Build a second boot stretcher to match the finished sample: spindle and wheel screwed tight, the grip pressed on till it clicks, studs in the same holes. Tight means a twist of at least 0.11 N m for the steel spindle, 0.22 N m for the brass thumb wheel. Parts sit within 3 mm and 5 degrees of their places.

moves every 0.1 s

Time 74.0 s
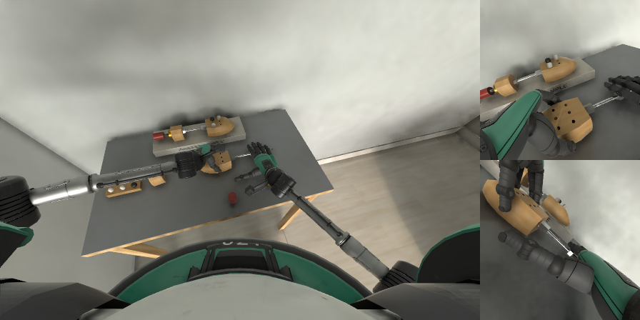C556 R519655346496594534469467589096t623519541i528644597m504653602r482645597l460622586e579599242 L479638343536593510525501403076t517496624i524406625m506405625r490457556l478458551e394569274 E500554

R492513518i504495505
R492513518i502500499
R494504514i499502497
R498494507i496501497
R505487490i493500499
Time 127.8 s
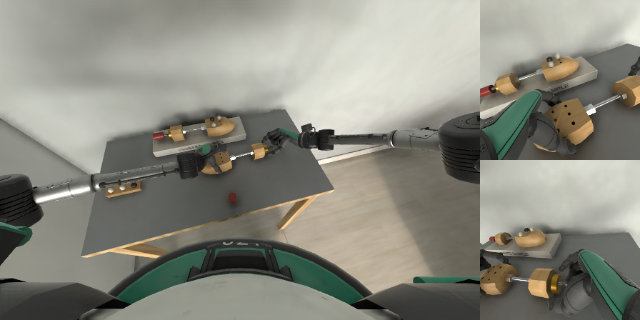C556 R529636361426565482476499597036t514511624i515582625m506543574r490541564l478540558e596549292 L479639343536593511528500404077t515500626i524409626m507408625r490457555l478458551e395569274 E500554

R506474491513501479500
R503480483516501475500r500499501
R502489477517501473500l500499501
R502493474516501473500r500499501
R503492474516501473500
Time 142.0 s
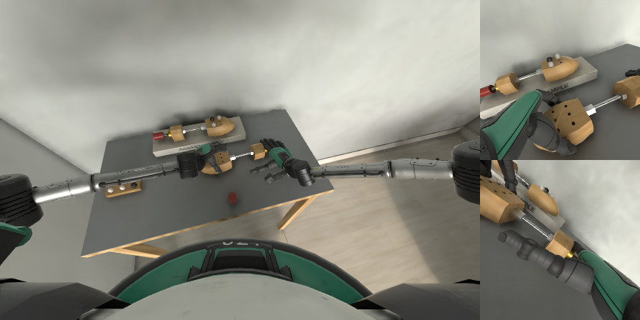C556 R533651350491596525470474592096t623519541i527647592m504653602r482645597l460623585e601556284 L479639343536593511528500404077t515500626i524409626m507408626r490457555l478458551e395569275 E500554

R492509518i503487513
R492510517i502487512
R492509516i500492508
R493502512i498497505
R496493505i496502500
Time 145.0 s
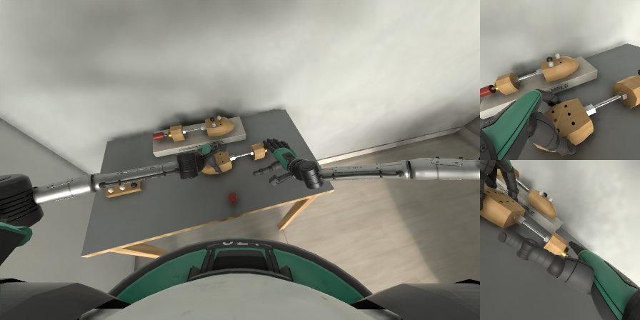C556 R535646344492597523470475592096t623519541i527645595m504653602r482645597l460623585e606551282 L479639343536593511528500404077t515500626i524409626m507408626r490457555l478458551e395569274 E500554

R502519493
R502515494i500499500
Ri501498502
Ri501494508
Ri501488515 Lt502460498i499523499m498521497
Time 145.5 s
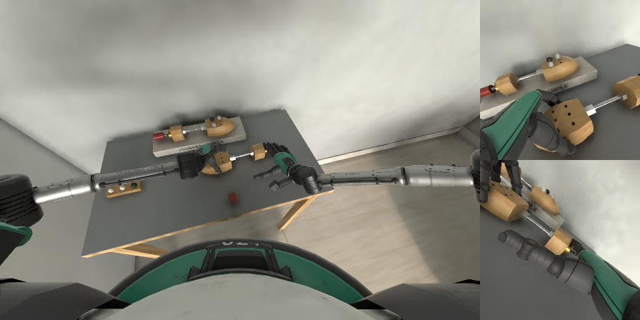C556 R536650343492597525470474592096t623519541i527650587m504653602r482645597l460623585e606555281 L479639343536593511528500404077t515500626i524409626m507408626r489457555l478458551e395569274 E500554

R500504499i501488515
R498506505
R495509512i501488514
R492510517i501488514
R491510517i501488513e484502515
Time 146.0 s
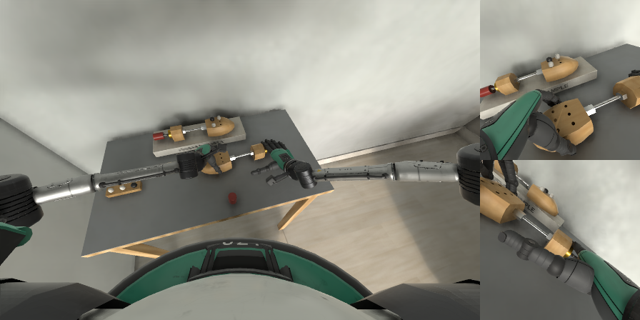C556 R533651349491596525471473592096t623519541i527644595m504653602r482645597l460623585e603556283 L479639343536593511528500404077t515500626i524409626m506408626r490457555l478458551e395569275 E500554

R492510517i501490511
R492510516
R492510517i501495506
R491509516i500497504
R493502512i500500501
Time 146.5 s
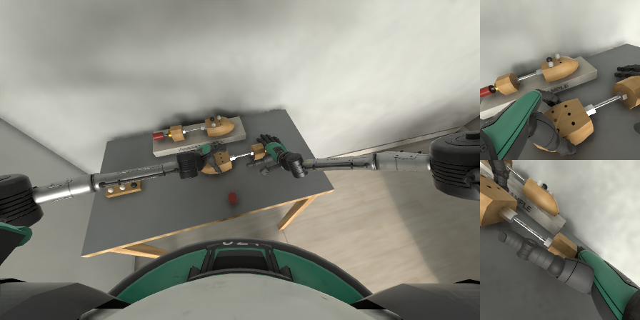C556 R530653358491597524471475592096t623519541i527638603m504653602r482645597l460623585e596558289 L479639343536593511528500404077t515500626i524409626m506408626r490457555l478458551e395569275 E500554

R497493505i500505495
R504485490i499510488e510486499
R511480475i498506493
R515481467i499505493
R515485468i501500499
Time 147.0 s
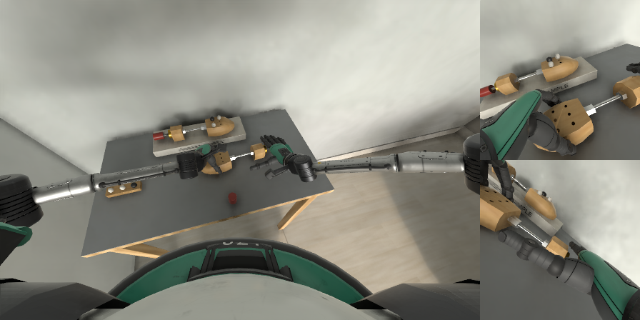C556 R534645348492597524470475592096t623519541i526647593m504653602r482645597l460623585e603552285 L479639343536593511528500404077t515500626i524409626m506408626r489457555l478458551e395569274 E500554

R510494479i501499501
R505504490
R502515494i501501498e498506500
R501520494
R498517501i501504494
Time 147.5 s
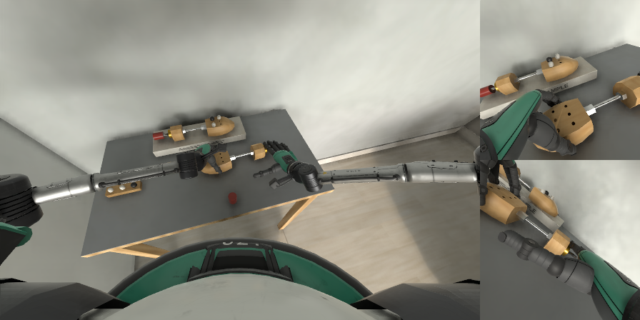C556 R536648343492597525470474592096t623519541i526649590m504653602r482645597l460623585e606553282 L479639343536593511528500404077t515500626i524409626m506408626r489457555l478458551e395569275 E500554

R495514511i503504494
R493512517i504502496
R492510519i505499501
R491508519i504494509
R492508518i502491513e483501514
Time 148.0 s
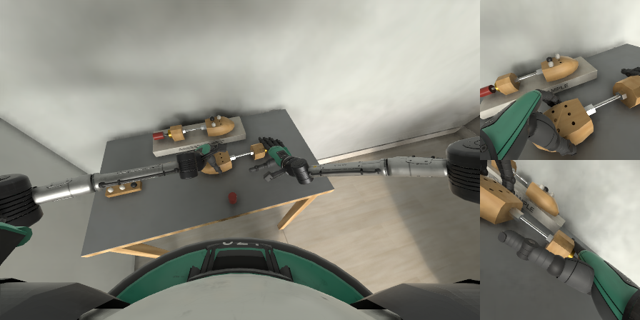C556 R532652353491596525471474592096t623519541i530650588m504653602r482645597l460623585e600557286 L479639343536593511528500404077t515500626i524409626m506408626r489457555l478458551e395569275 E500554

R492509518i499490514
R492510517i497491512
R493504512i496496505
R497494505i495501498
R505485489i496505493
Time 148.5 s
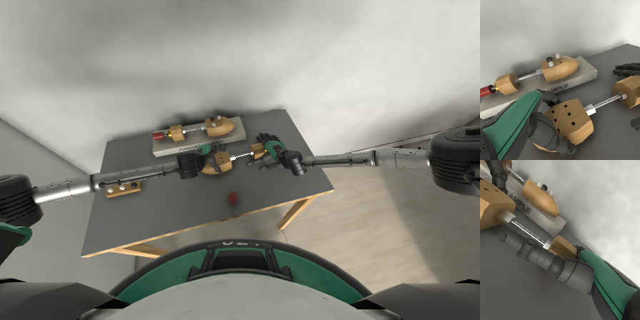C556 R529651358492597523470475592096t623519541i524641600m504653602r482645597l460623585e595556290 L479639343536593511528500404077t515500626i524409626m506408625r490457555l478458551e395569274 E500554

R512480475i499505493 Lt501460498i498523499m500520498
R515481467i502505494e526484484
R514485469i504505494
R509494480i503502497
R504504490i502500500
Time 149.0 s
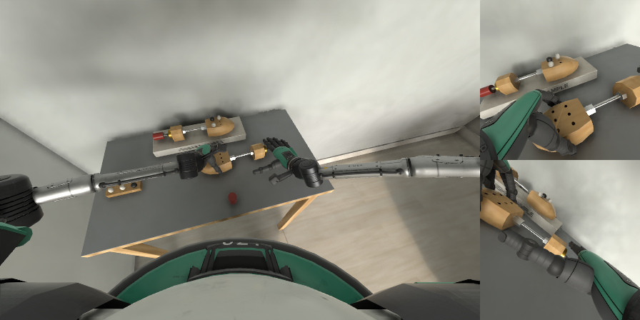C556 R535644345492597524470475592096t623519541i526645595m504653602r482645597l460623585e606551283 L479639343536593511528500404077t515500626i524409626m506408626r490457555l478458551e395569275 E500554

R502515493
R502520494
R499517503i500500499
R495512512i501498502
R493511517i501496506
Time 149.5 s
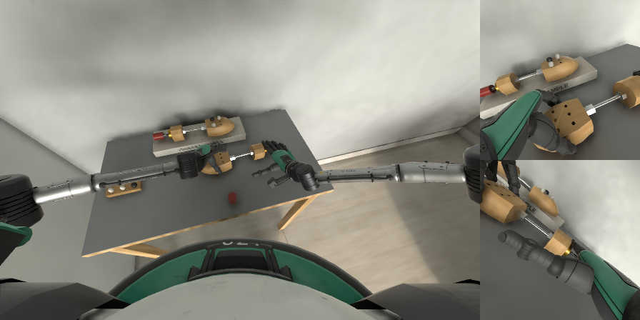C556 R535650346491596526470473592096t623519541i527650588m504653602r482645597l460623585e604555283 L479639343536593511528501404077t515500626i524409626m506408626r489457555l478458551e395569275 E500554

R492511519i502495507e483502516
R492511518i502494508
R492510518i502493509
R492512518i502495507
R492512518i501498502
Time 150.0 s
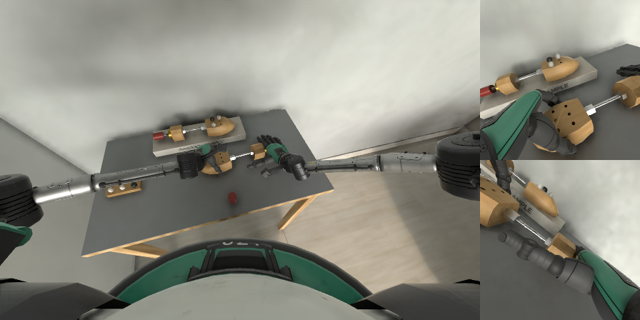C556 R530652357491596526471473592096t623519541i528645595m504653602r482645597l460623585e597557288 L479639343536593511528500404077t515500626i524409626m506408626r489457555l478458551e395569275 E500554

R494504513i500502497
R497495506i499505493
R504486490i498505493
R512480475i498505493e522481490
R515480467
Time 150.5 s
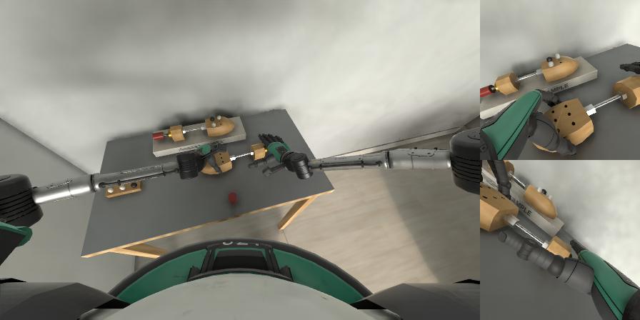C556 R532647352492597524470475592096t623519541i526650588m504653602r482645597l460623585e600553288 L479639343536593511528500404077t515501626i524409626m506408626r489457555l478458551e395569274 E500554

R514484469i500497504
R509491480i501496506
hold
Lt500460498m500520497
Ri500499501
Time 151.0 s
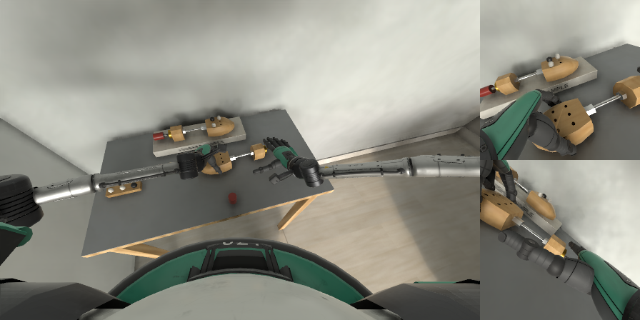C556 R535644345492597523470475592096t623519541i527646594m504653602r482645597l460623585e606550282 L479639343536593511528500404077t515501626i524409626m506408626r490457555l478458551e395569274 E500554

Ri500499501
Ri500499501
Ri500499501
R500500500
R500501500
R501503498
R502507495
R503515493
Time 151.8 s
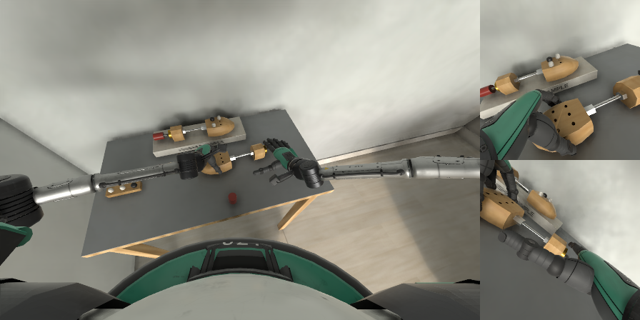C556 R536645344492597523470475592096t623519541i526644597m504653602r482645597l460623585e606551282 L479639343536593511528500404077t515501626i524409626m507408626r490457555l478458551e395569274 E500554

R502520493
R498517502i500498502e491509506
R494513511i501491510
R493510518i502488515
R493510518i503488514
